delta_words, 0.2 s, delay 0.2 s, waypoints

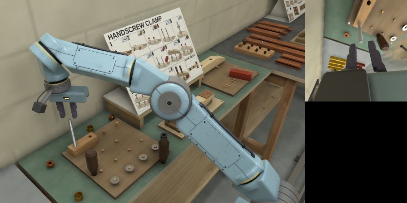R -258 492 647, 1 100 0, 100 -1 -6, 24. Base. Camera 665, 0 57 82, 100 0 0

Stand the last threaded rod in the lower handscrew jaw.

R right 3 down 36 near 2 tipaway 0 B500500500
